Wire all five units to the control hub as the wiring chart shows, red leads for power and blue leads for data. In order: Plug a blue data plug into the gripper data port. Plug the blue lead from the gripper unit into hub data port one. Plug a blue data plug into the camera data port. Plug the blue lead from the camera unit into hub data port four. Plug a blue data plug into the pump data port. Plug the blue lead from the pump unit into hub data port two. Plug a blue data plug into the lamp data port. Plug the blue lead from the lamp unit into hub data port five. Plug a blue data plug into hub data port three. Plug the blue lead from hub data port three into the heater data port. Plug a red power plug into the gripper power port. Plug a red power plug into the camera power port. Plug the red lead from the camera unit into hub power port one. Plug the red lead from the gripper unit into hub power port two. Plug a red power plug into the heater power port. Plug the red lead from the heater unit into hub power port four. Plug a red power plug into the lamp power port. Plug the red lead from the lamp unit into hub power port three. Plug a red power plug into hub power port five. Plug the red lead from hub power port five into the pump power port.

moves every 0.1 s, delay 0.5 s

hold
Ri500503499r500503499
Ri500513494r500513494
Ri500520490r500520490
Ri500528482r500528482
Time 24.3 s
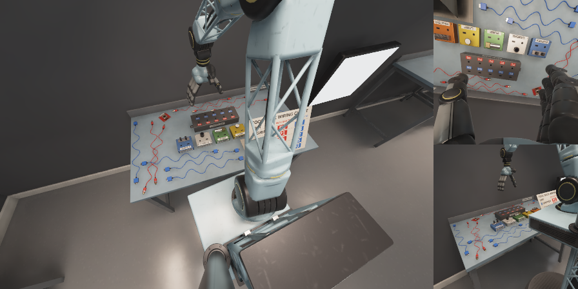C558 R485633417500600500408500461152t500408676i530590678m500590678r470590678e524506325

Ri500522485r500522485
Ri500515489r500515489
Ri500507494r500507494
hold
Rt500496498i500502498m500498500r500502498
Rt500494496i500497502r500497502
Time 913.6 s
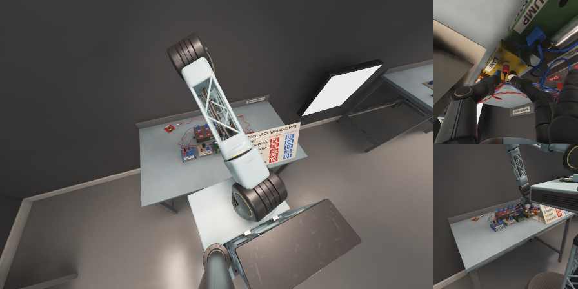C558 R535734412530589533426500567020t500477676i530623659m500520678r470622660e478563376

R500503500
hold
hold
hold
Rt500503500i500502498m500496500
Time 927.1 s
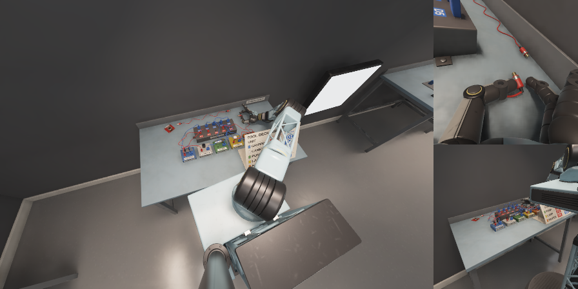C558 R557757488418545536525472593021t500510661i530625657m500554678r470625656e597638389

hold
hold
R499504501499500501500
hold
R499503501499499500500
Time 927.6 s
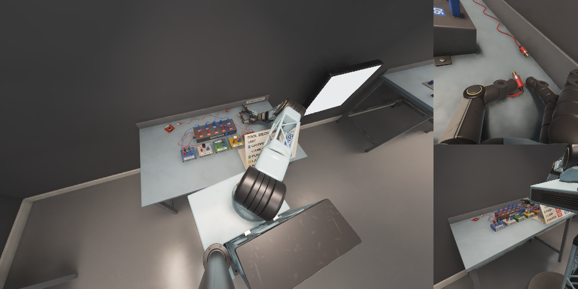C558 R557757488418546536525472593020t500510660i530625657m500554678r470625656e597638389

hold
hold
hold
Rm500488500
Rm500488501
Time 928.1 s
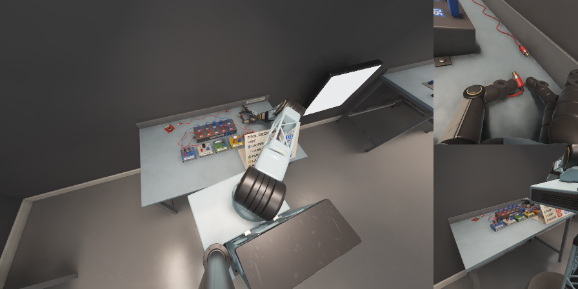C558 R557757489419546535526474593020t500510660i530625657m500554678r470625656e596638390

Rm500489501
Rm500489501
Rm500489501
Rt500500501m500489500
Rt500499503m500488499
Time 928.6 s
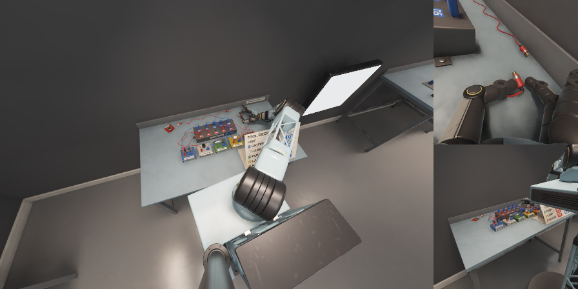C558 R557757489419547535525474593019t500511660i530625657m500552678r470625656e596638390

R499504499t500498505
Rt500499504m500489499
Rt500499504
Rt500498504
hold
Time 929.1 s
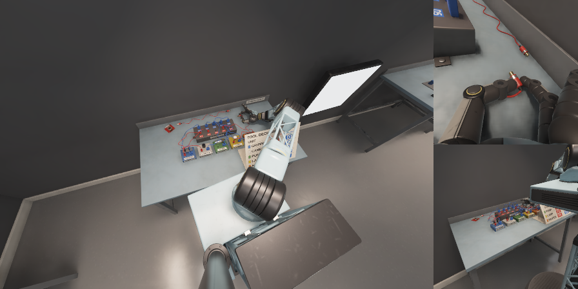C558 R557757489419546535525474593007t500510661i530625657m500540680r470625656e596638390

hold
R498504500
R498503500
hold
R498502500
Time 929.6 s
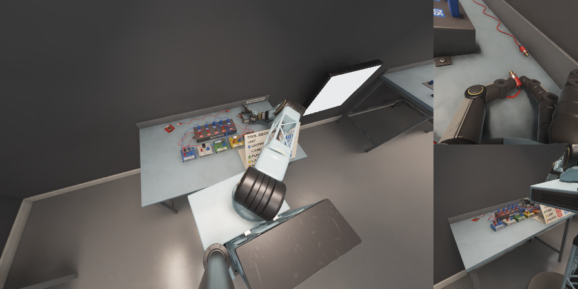C558 R557757489419546535525474593007t500509665i530625657m500539681r470625656e596638390

R498500500
R498499500
R498497500
R499496499
hold
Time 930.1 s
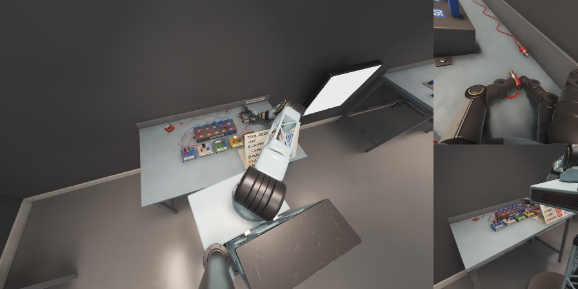C558 R557756489418546535525474593007t500508666i530625657m500539681r470625656e596638390

hold
hold
Rm500490497
Rt500502498m500484497
Rt500502497
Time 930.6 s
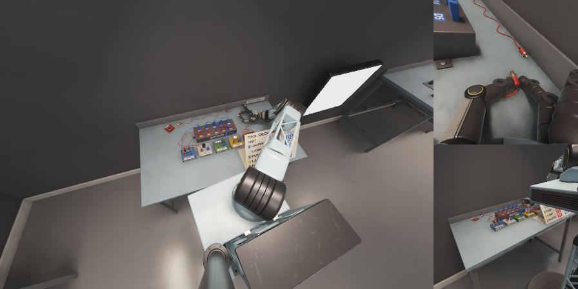C558 R556755488418546535525474593008t500506668i530625657m500537681r470625656e596637390

hold
Rm500487498
hold
hold
hold
hold
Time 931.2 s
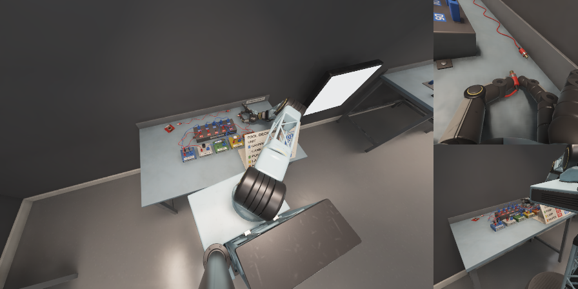C558 R557755488418546535525474593008t500505668i530625657m500536681r470625656e596637390

R500492499500500498500
R500483498500500496500
R500474497501500494500e500458503
R499469495501499492500
R499464495501499491500
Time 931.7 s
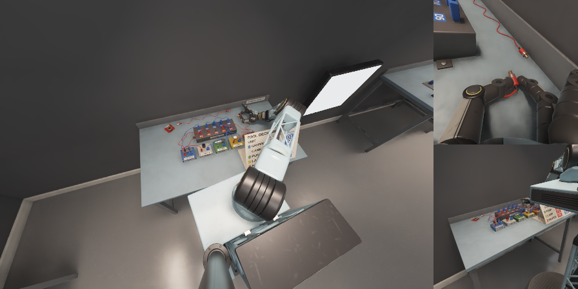C558 R557755488418546535525474593007t500504667i530625657m500534681r470625656e596637389

R499460495501498490500
R498463491500498489500
R495467486500498488500
R490473478500498487500
R488476472499497486500
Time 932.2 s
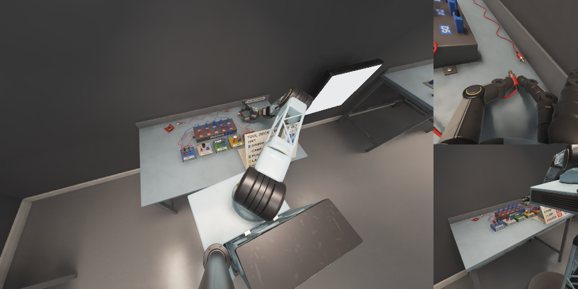C558 R557744487422552535523471593007t500504667i530625657m500534681r470625656e597619390

R486478470499497485500
R485479470499497485500
R485480469499497486500
R486480469499497485500
R485479469499497485500e465453490
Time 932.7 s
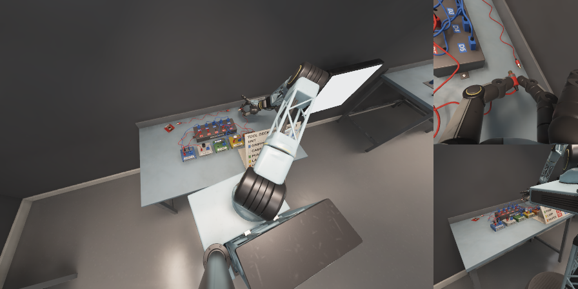C558 R555727480434566535514466593007t500504667i530625657m500534681r470625656e593588387

R485479469499498485500
R485480470499498485500
R485482470499497485500
R483484473499497485500
R480489475500498486500
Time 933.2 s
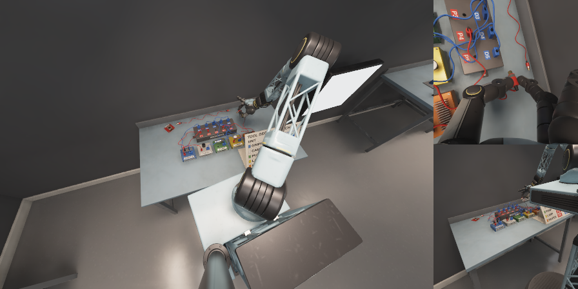C558 R548716464452582532501464593007t500504667i530625657m500534681r470625656e581561380

R476497480501498486500
R473504483502498485500
R470507486503498485500
R469507486503499485500
R470507485504499486500e452500504
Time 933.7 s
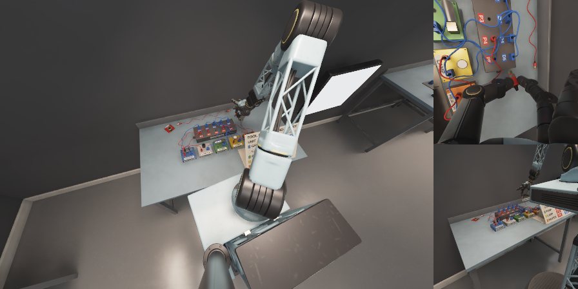C558 R540707448474592530488466593007t500504667i530625657m500534681r470625656e562542373

R469507486504498486500e453503504
R470507485504498485500
R469507486504498485500e443508502
R468508485504498485500
R470508486503498486500
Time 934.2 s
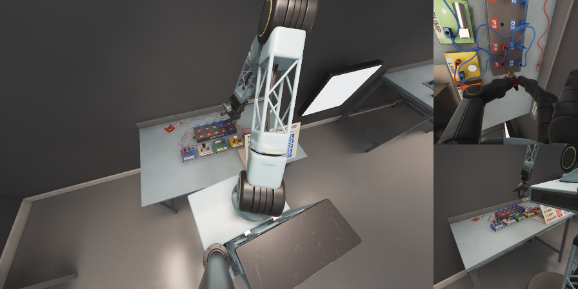C558 R527708439497594534477466591007t500504667i530625657m500534681r470625656e542536372

R473512492503499487500e453519503
R475517499503499489500
R478524508502499492500
R482528515501500494500
R487530514500500496500
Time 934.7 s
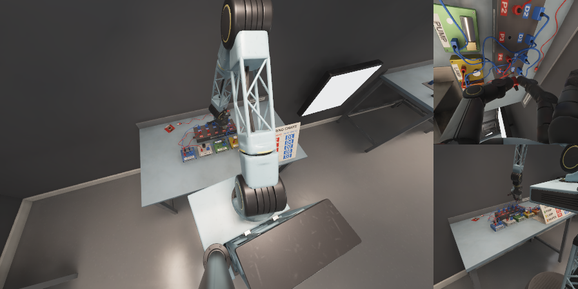C558 R514711432517590540466467588007t500504667i530625657m500534681r470625656e516539374

R491529510
R496525505
R500519501
R501510500
R500503500
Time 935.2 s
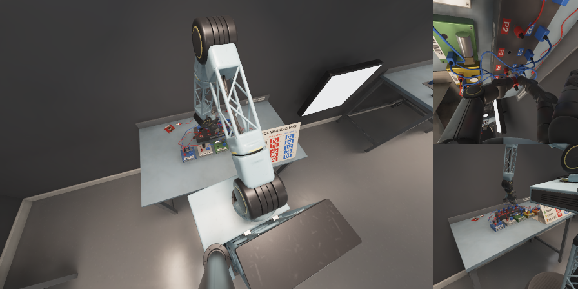C558 R501719432533583545458470586006t500504667i530625657m500534681r470625656e497552378

hold
hold
hold
R501501500501500500500
R501502499502500500500
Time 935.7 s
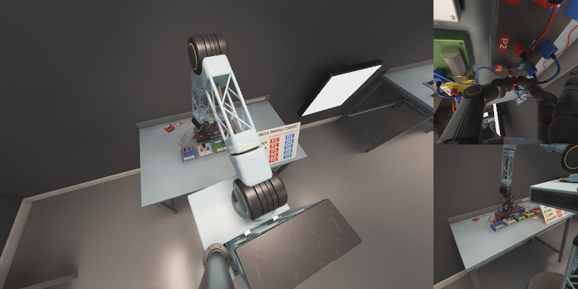C558 R498732435535582545457472586006t500504667i530625657m500534681r470625656e492563384

R500504499502500500500
R500504499502500500500
R500504500502500501500
R500503500
R500503500
R500502500
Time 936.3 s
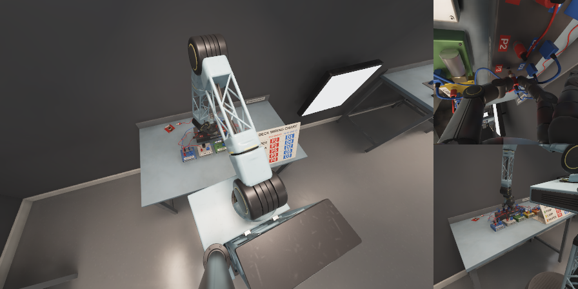C558 R498733435535582546458470585006t500504667i530625657m500534681r470625656e492564384

hold
R500501500
hold
R500502500
hold
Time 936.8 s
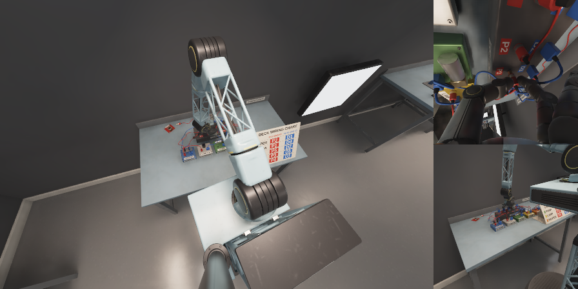C558 R498735435534581548458468585006t500504667i530625657m500534681r470625656e491566385

R501501500
R501501500
hold
R500501500
R500502500
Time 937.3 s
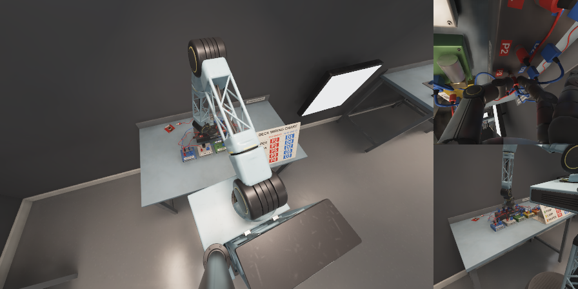C558 R498736435534581548458468585006t500504667i530625657m500534681r470625656e491567385

hold
R500500500
hold
hold
hold
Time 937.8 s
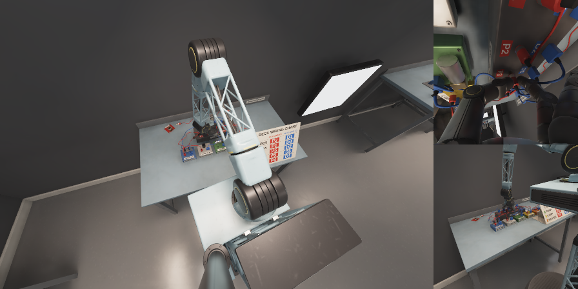C558 R498736435534581548458468585006t500504667i530625657m500534681r470625656e491567386

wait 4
R500501500
hold
R500501499
R500502499
hold
R500502500
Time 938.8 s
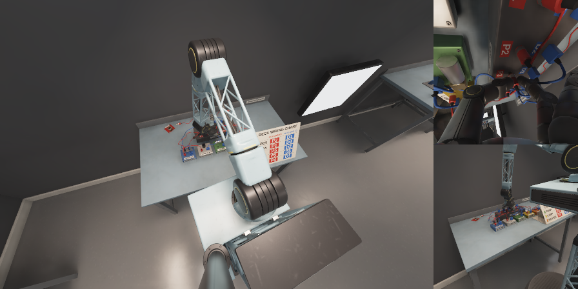C558 R498736435534581548458468585006t500504667i530625657m500534681r470625656e491567386

R501503500
hold
hold
hold
Rt500501500m500513500
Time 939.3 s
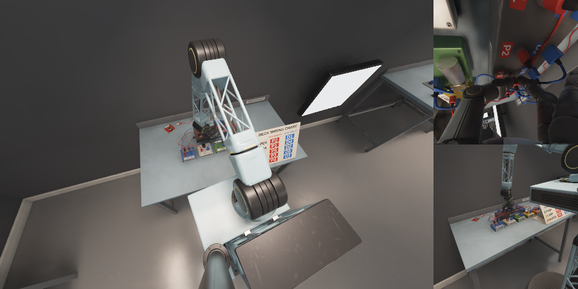C558 R498737435534581548458468585006t500504667i530625657m500534681r470625656e491568386

Rt500501500m500515501
Rt500499500m500516501
Rt500499500m500512500
Rm500503499
Rm500499499
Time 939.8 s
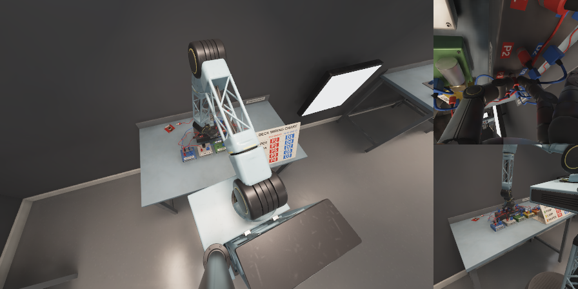C558 R498737435534581548458467585006t500505667i530625657m500534681r470625656e491568386

Rm500497500
hold
hold
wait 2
R500499499
R500498497
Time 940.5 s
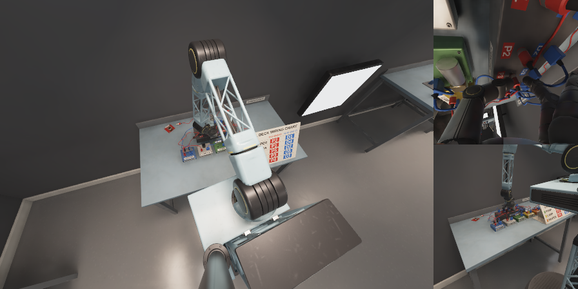C558 R498738435534581548458468585020t500505667i530626656m500548681r470625656e491568386

R499496497m500501499
R498493497m500502498
R498490498m500503497
R498488499
R499488501
R499488502m500501499
R500493501
R500497500
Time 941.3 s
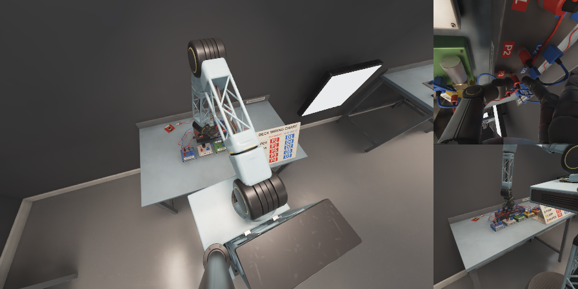C558 R498736434534581548458468585018t500504667i530626656m500546681r470625656e491566385

hold
hold
hold
R501499503497501498500t500473509i500499501m500496500r500499500
R501497506494501497500m500493500
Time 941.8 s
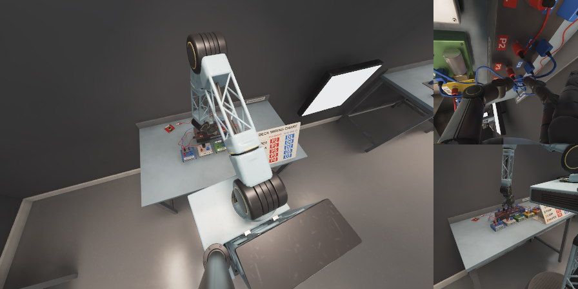C558 R497730434534581548458468585021t500504667i530626656m500548678r470625656e491561382

R499496507493501498500m500490500
R499497506493501498500m500489500
R500497507493501497500m500488500
R500498507493501497500m500488500
R500498508493502498500m500488500
R500498507493502498500m500488500
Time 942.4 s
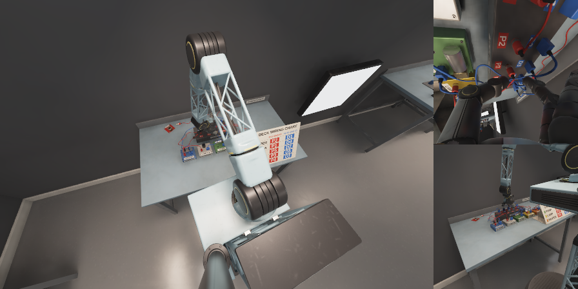C558 R497730435537582544458472586033t500489673i530625657m500546678r470622659e491561382

R498499507493501498500t500506498i500499501m500491497r500504496
R497499506493501498500t500499500i500500499m500499499r500505495e508507507
R498499504493501497500m500499500
R499500502494501498500t500504499i500499500m500491498r500504496
R500500501496501499500t500498501i500503497m500501501r500506495
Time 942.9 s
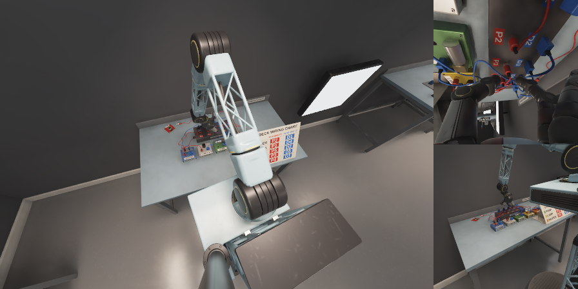C558 R497728439541585533459486590027t500478676i530625657m500529678r470619662e495561384

Rt500499501m500501501
Rt500497501i500505496m500503502r500505496
Ri500505496r500503497
Ri500505496
hold
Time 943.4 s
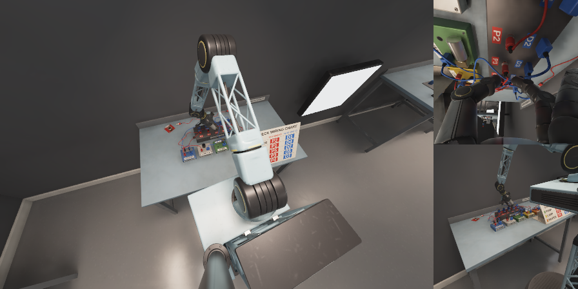C558 R496728441545587521460499592018t500479675i530620661m500520677r470619662e500565388

hold
R501502500
R501504500
R501506500
R500506500
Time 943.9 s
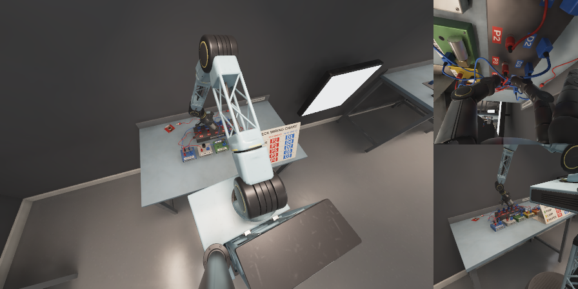C558 R496728441546587519461500592019t500478676i530623659m500521678r470623658e501565388

R500505500
R500503500
hold
hold
hold
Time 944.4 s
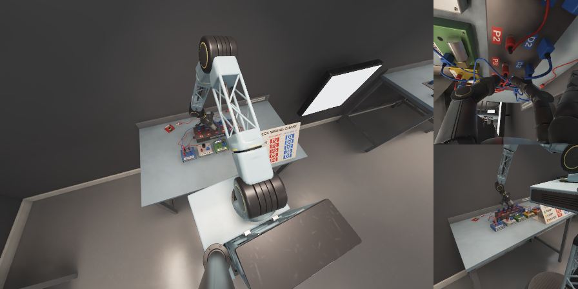C558 R497729441546587519461500592019t500478676i530625657m500520678r470624657e501566388

Rt500503500m500496500
Rt500505500m500494500
hold
Rt500505500m500494500
Rt500505500m500494500
Rt500505500m500494500
Rt500505500m500494499
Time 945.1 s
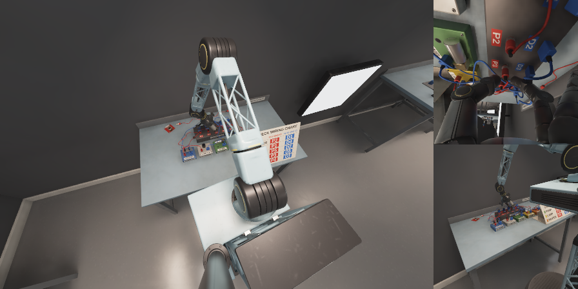C558 R497731441546587519461500592019t500478676i530625657m500520678r470624657e500567389

Rt500503499i500499501m500494498
Rt500507497i500495504m500487495r500495504
Rt500511495i500493506m500481491r500493506
Rt500512495i500493506m500480491r500493506
Rt500512495i500492506m500480491r500492506
